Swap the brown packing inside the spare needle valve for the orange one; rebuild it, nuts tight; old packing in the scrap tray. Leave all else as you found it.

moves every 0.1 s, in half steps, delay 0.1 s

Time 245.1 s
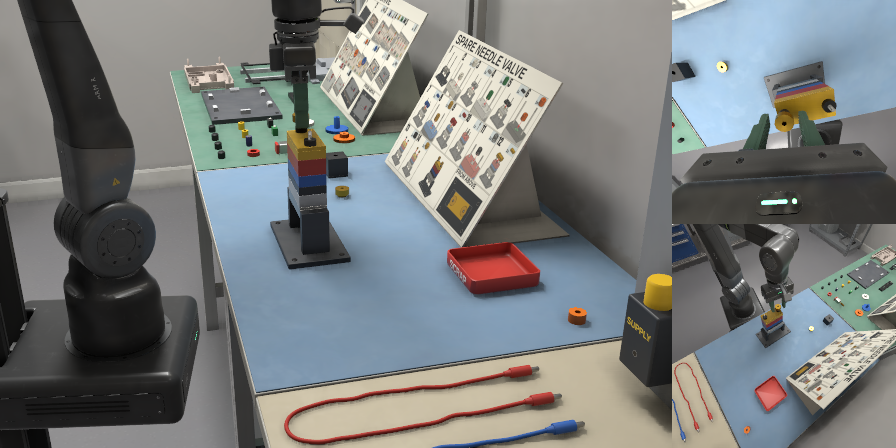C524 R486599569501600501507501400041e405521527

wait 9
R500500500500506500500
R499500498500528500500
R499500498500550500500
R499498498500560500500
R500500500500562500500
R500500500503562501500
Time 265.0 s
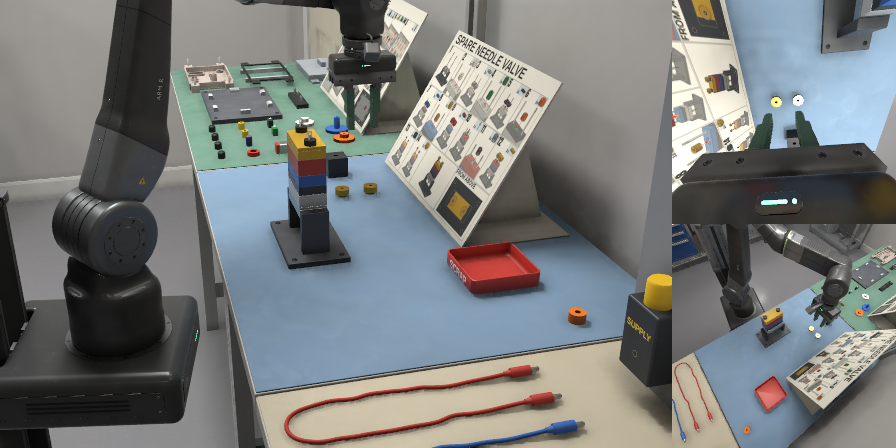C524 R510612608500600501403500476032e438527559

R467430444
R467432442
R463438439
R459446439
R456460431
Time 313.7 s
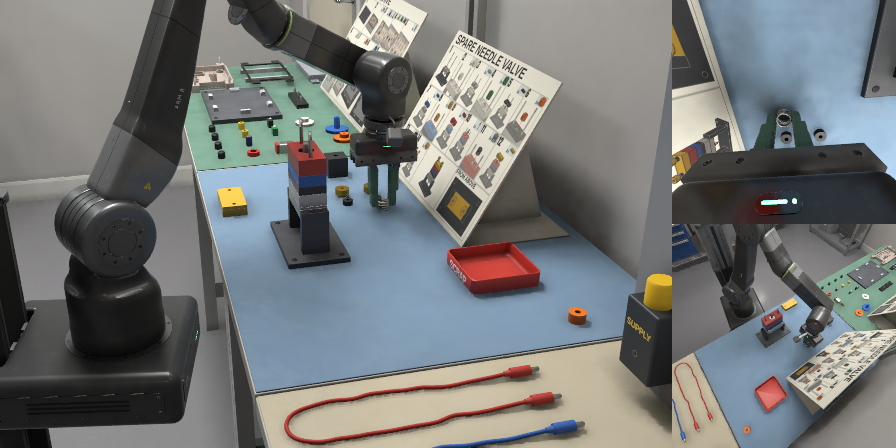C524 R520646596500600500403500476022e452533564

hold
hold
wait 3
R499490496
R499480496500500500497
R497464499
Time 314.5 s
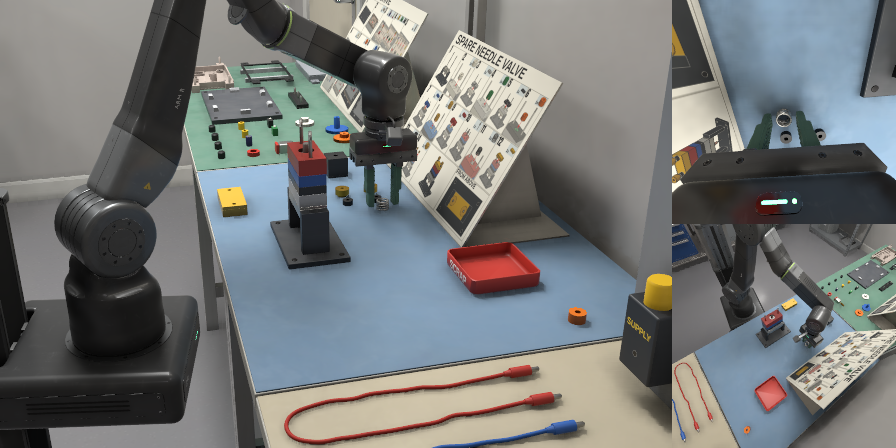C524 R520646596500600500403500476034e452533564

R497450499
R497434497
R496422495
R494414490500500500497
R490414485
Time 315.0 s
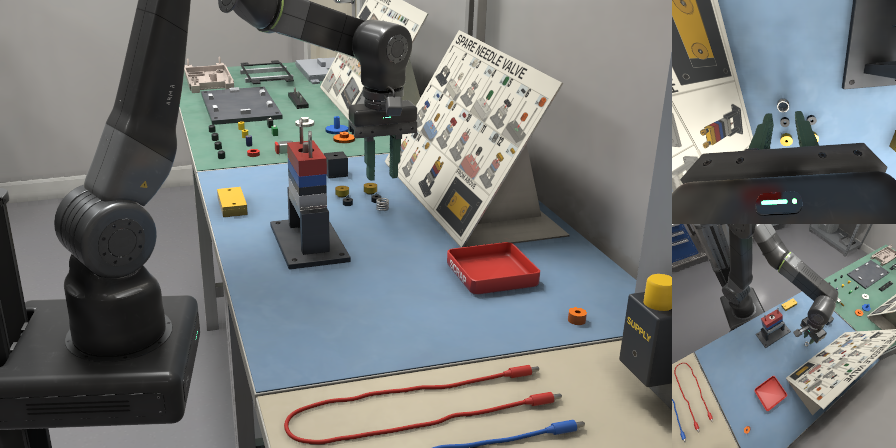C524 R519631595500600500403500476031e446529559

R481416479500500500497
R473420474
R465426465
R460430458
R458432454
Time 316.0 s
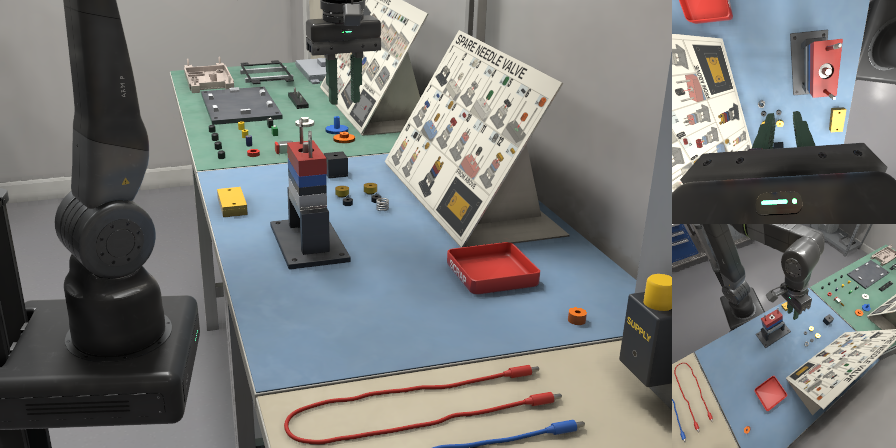C524 R502592576500600500403501476025e418521537

R444504434499500503497
R448526439
R465548460
R483560483
R497558497
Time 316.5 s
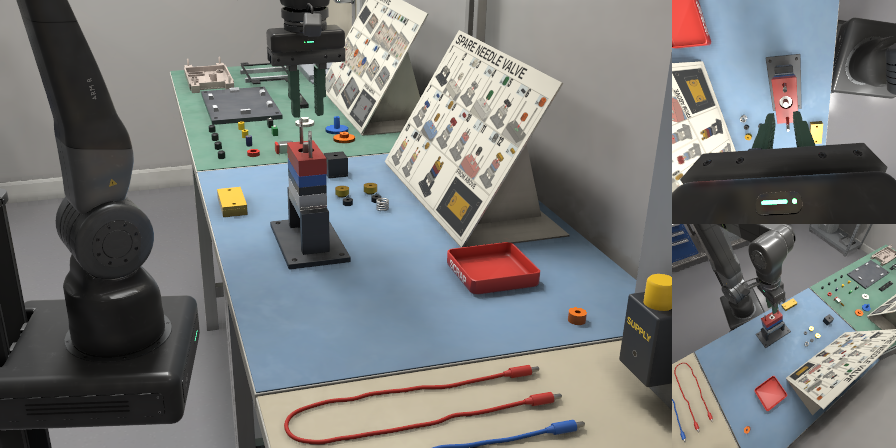C524 R488596561500600500403500476025e403521528

R501548502
R501532502
R500518500
R500508500499500498503
hold
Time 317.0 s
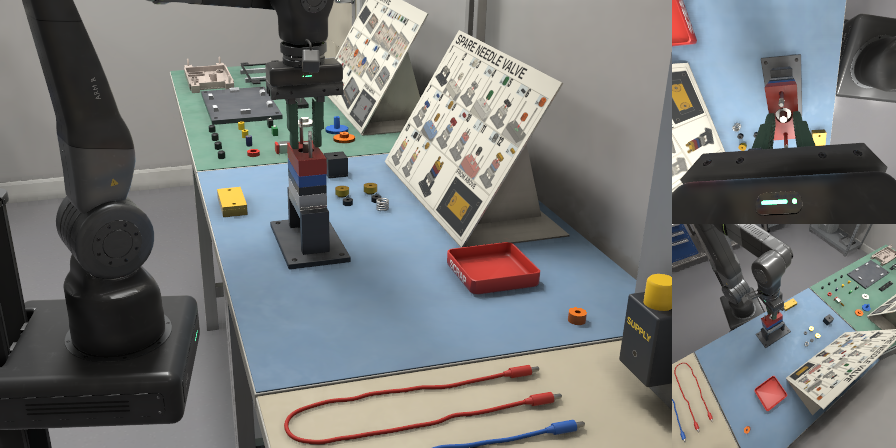C524 R487607561499600500403499476025e405521529

hold
hold
R499500498500500500497
hold
hold
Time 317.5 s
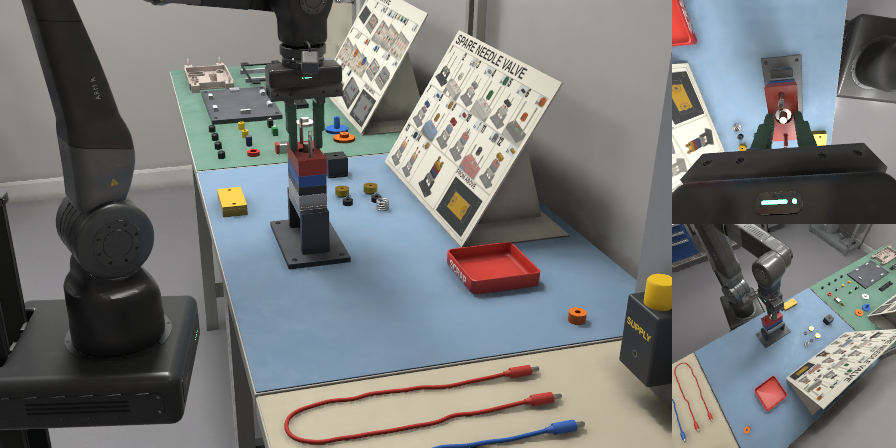C524 R487607561500600500403500476028e405521529

hold
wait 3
R502500499500500500503
R503500501
hold
hold
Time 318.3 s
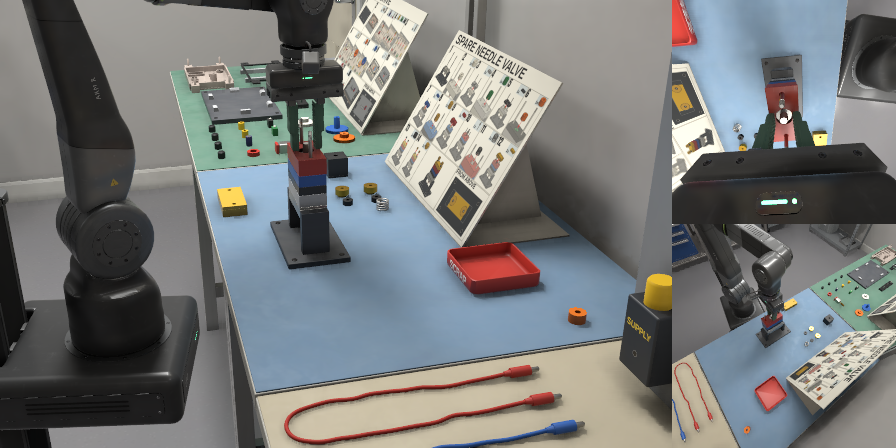C524 R488607561500600500403500476026e405521529

R500500500500500500497
hold
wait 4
R499500498
R499502498
R499504498500500500503
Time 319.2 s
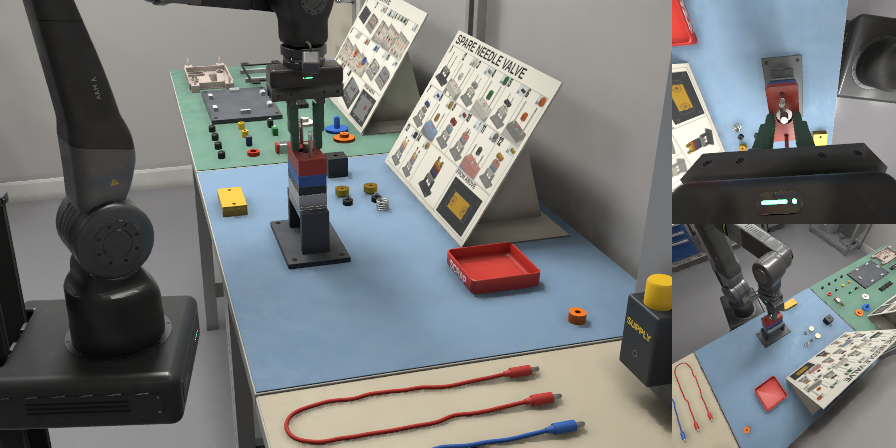C524 R488607561500600499403500476025e406521529

hold
hold
R500498500502500499497
hold
R499500498500500500500
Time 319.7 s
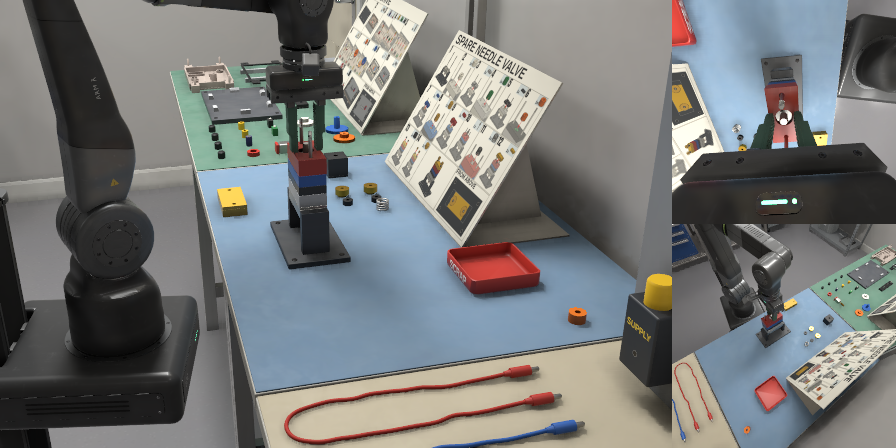C524 R488608561500600500403500476028e405521529

hold
R500500500
hold
hold
R500500500500500500492
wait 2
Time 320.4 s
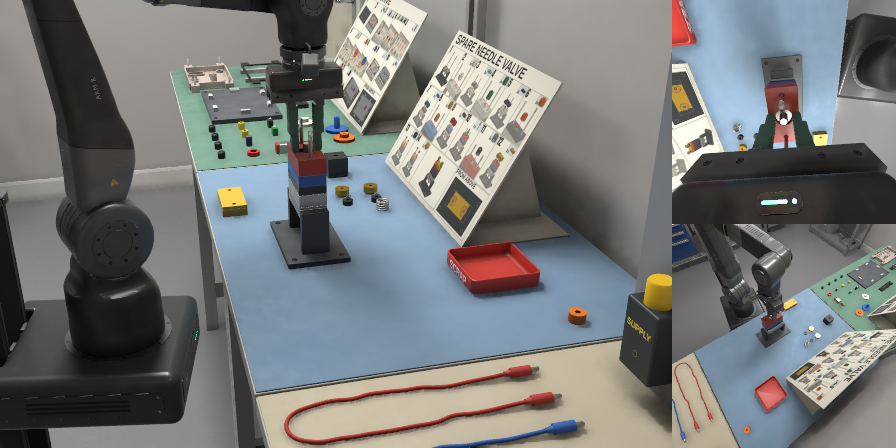C524 R488608561500600500403500476025e405521529

R500500500500500500492
R500500500500500500493
R502500499500500500495
hold
R499500498
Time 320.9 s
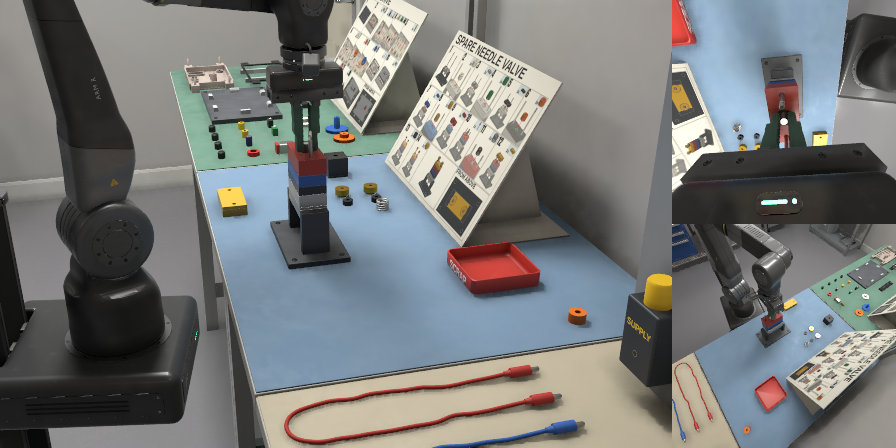C524 R488608561500600500403500476011e406521529

R499500498500500500496
hold
hold
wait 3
R500496500
R500492500
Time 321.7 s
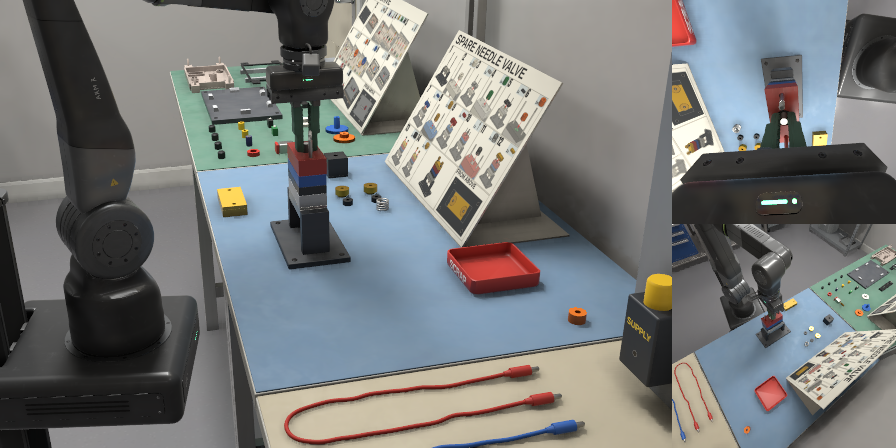C524 R488608561500600500403500476011e406521529

R500488500
R500486500
R500486500
R500488500
R500488500
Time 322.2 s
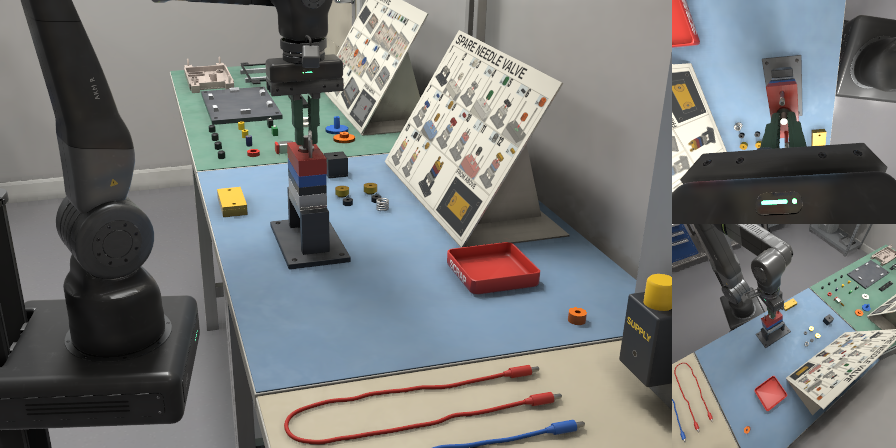C524 R488605561500600500403500476011e405521529

R499488498
R499488498
R500488500
R502488499
R502488499
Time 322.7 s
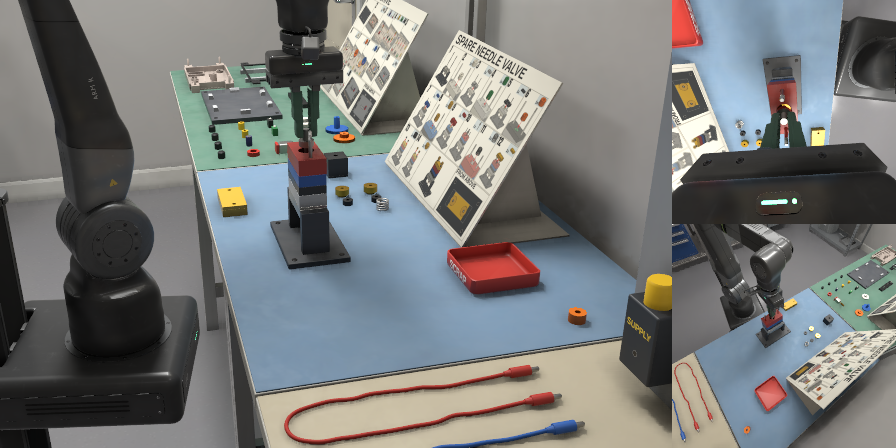C524 R488602561500600500403500476011e404521528

R500488500
R500488500
R499488498
R499488498
R500486500
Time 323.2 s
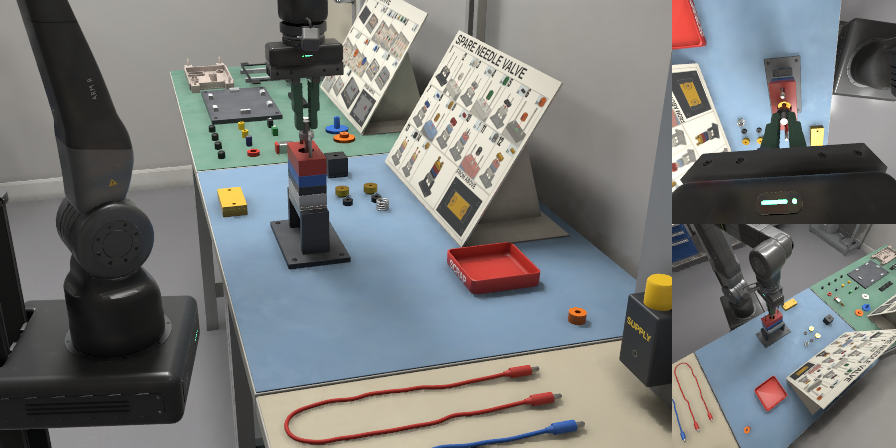C524 R488599561500600500403500476011e404521528

R500486500
R500488500
R500488500
R500488500
R500488500
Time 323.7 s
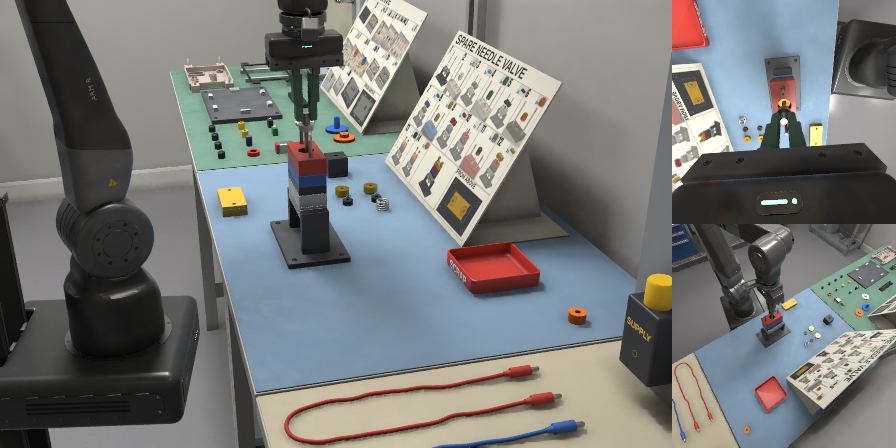C524 R488595561500600500403500476011e403521528

R500488500
R500488500
R500490500
R499488498
R499488498
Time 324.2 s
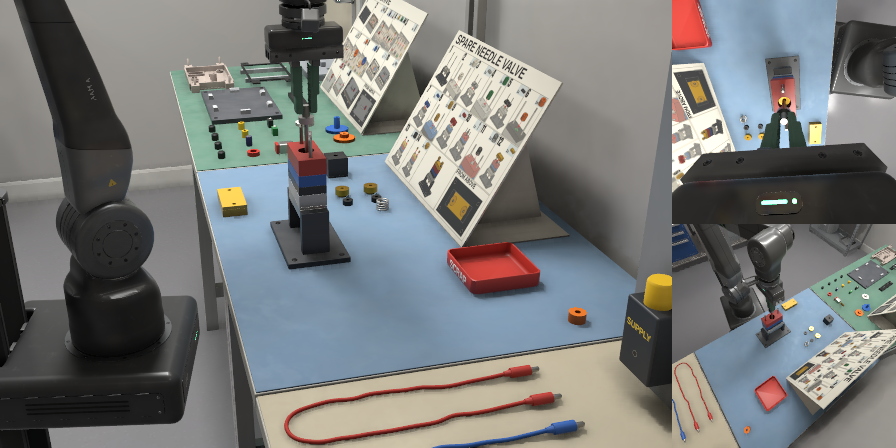C524 R488592561500600500403500476011e403521527

R502488499
R502488499
R500488500
R500488500
R500488500
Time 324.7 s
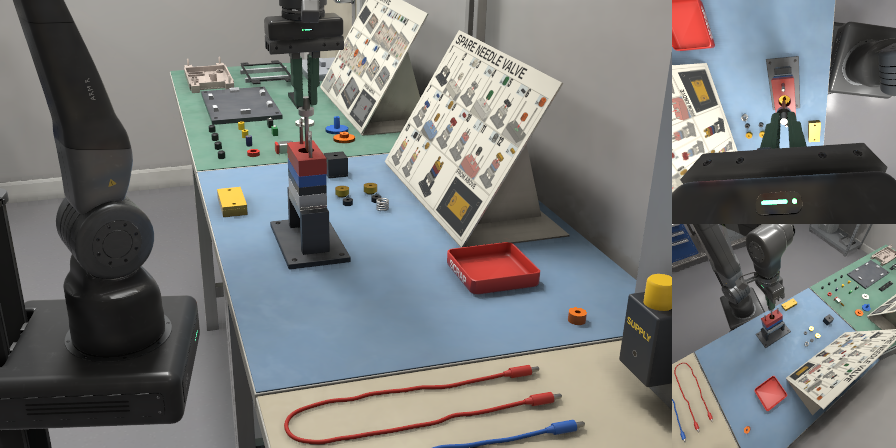C524 R488589561500600500403500476011e402521527

R500488500
R500488500
R499488498
R499488498
R500488500
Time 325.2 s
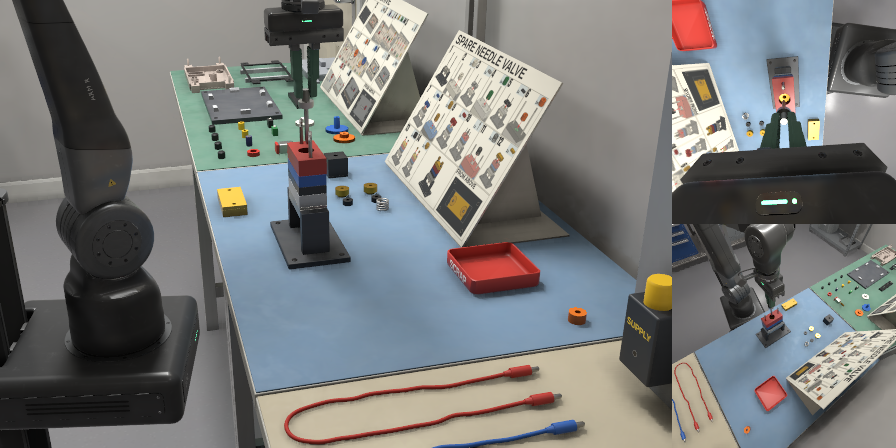C524 R488586561500600500403500476011e402521527

R500488500
R500488500
R500488500
R500488500
R500488500
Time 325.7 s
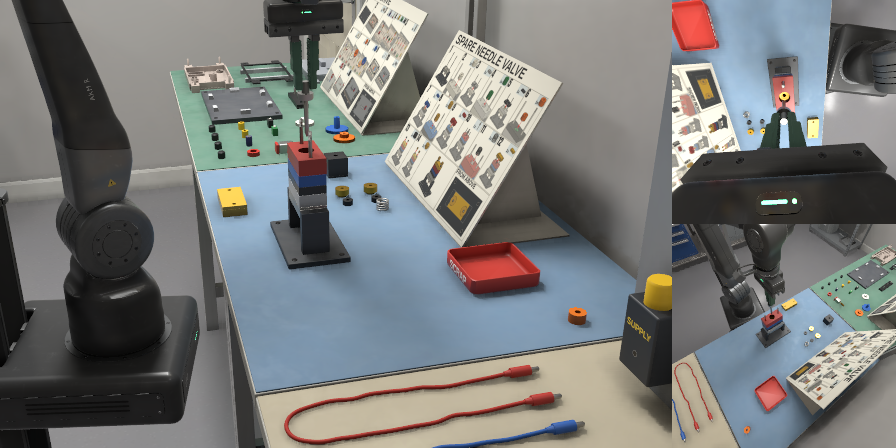C524 R488583561500600500403500476011e402521527

R500488500
R500488500
R500488500
R500488500
R500488500
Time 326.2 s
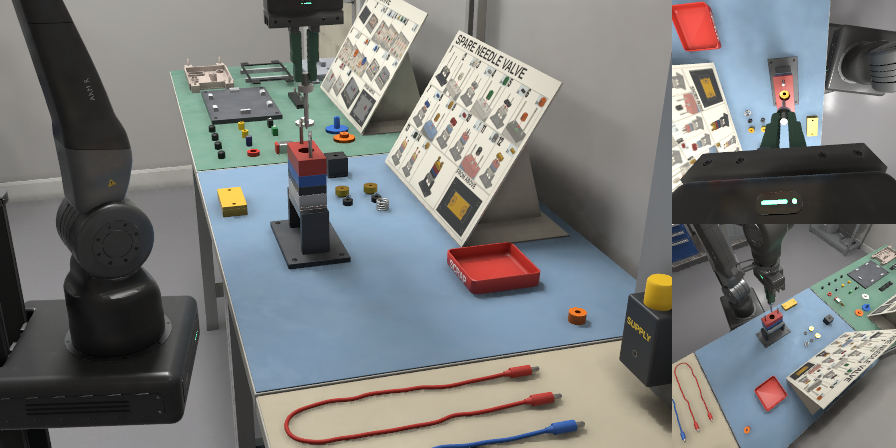C524 R488580561500600500403500476011e402521527

R499488498
R499488498
R500488500
R500488500
R500488500
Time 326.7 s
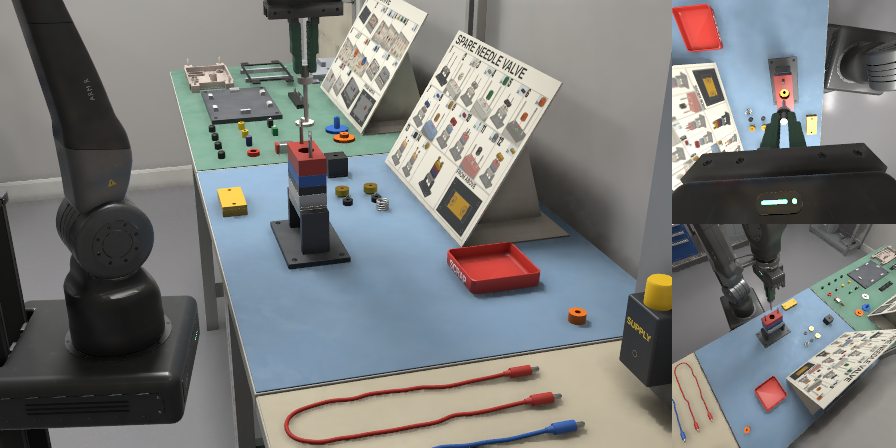C524 R488577561500600500403500476011e402521527

R500488500
R500488500
R500488500
R500488500
R499488498
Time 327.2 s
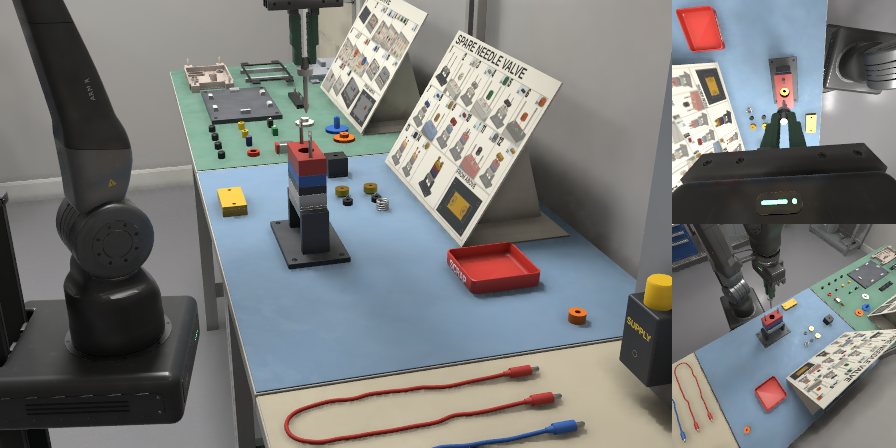C524 R488573561500600500403500476011e402521527

R499488498
R499488498
R500488500
R500488500
R500488500
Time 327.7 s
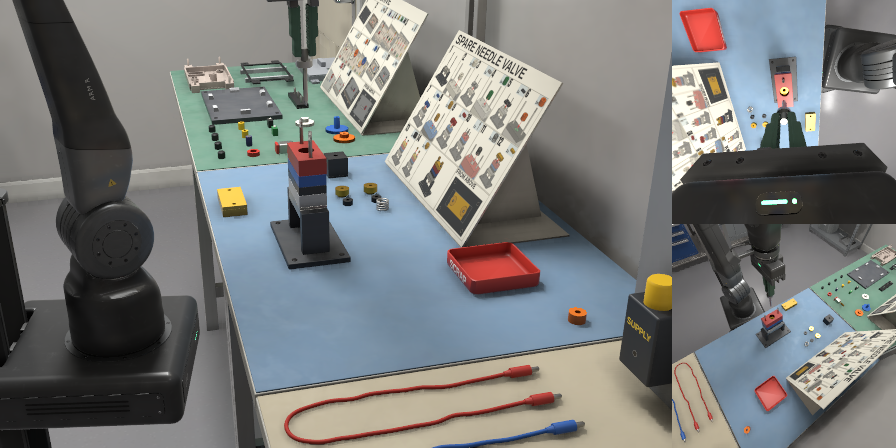C524 R488570561500600500403500476011e402521527

R500488500
R500488500
R500492500
hold
hold
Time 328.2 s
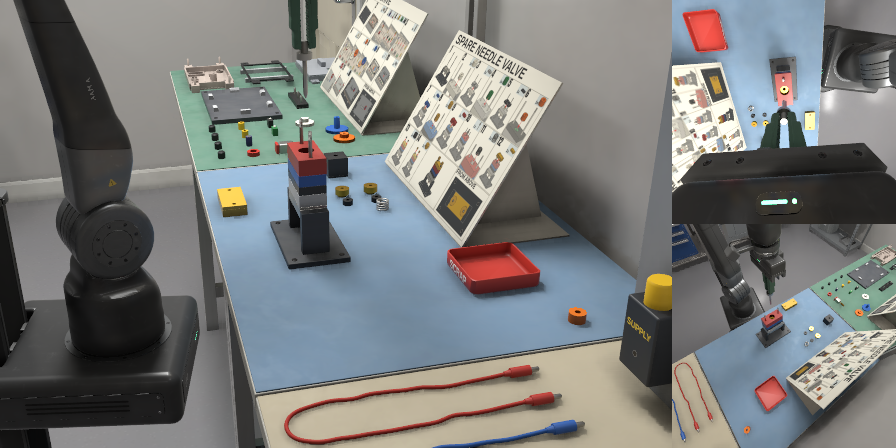C524 R488568561500600500403500476011e403521527

hold
R502500506
R501500514
R503500525
R503502535
R506502547
R507502557
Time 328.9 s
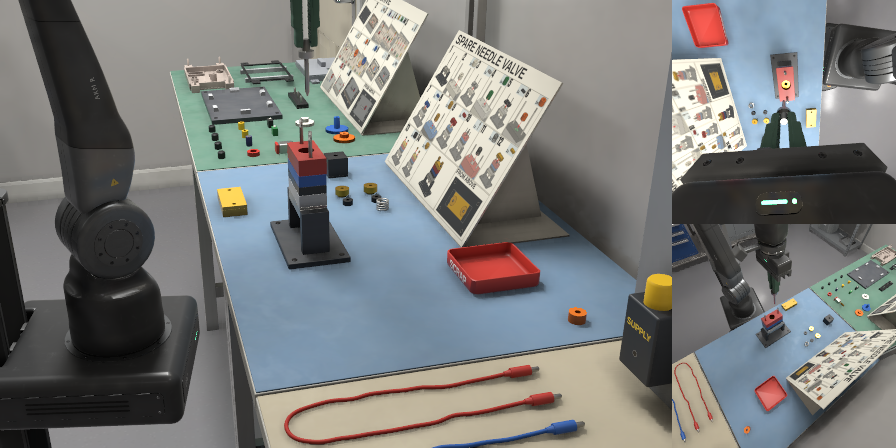C524 R489568566500600500403500476011e405521528

R507504568
R508508576
R510514584
R511518588
R509524589
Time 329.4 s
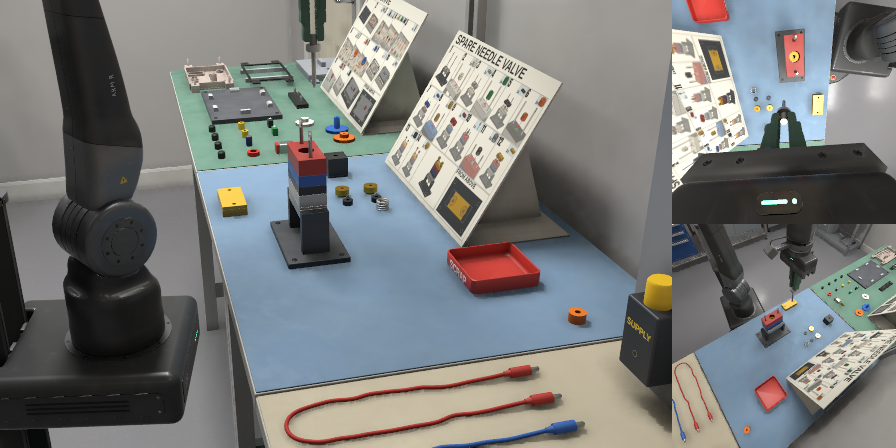C524 R491570585500600499403500476011e414521535

R510528586
R512534585
R514540585
R513544583
R512546579
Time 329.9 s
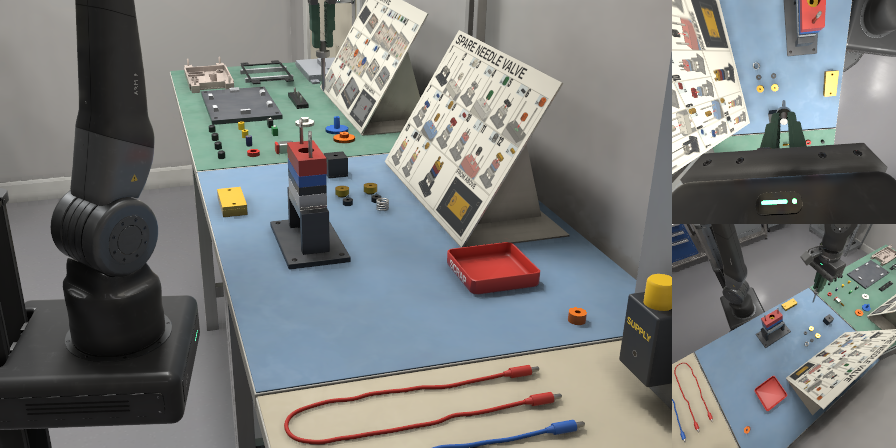C524 R495579609500600499403500476011e425522549

R511548577
R509550578
R508550576
R508550570
R506556554
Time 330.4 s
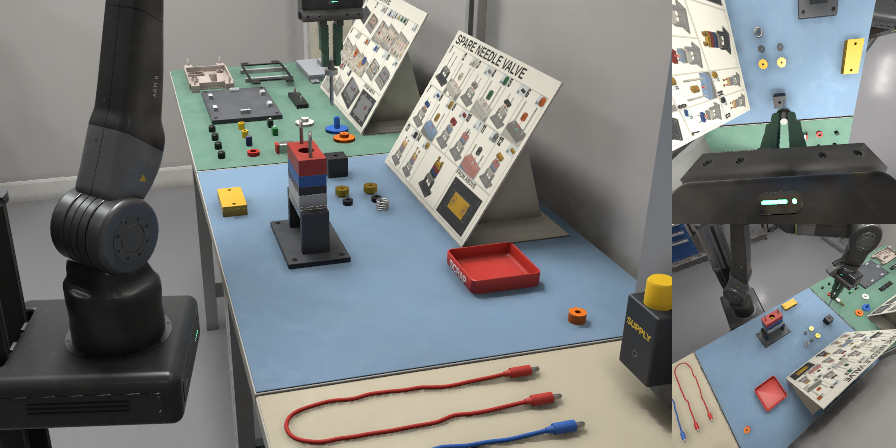C524 R498592631500600499403500476011e434527565

R502562533
R501560514
R501554504
R500544500
R499536498
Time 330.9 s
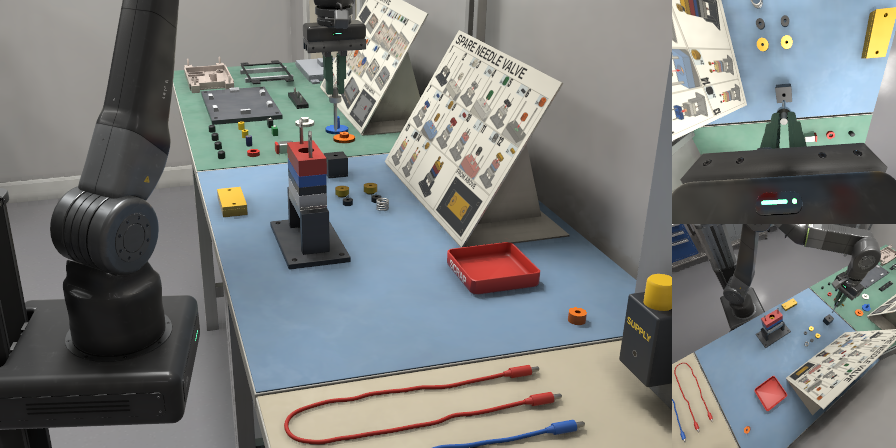C524 R499608640500600500403500476011e438531573

R499524496
R499512498
R499504498
hold
hold
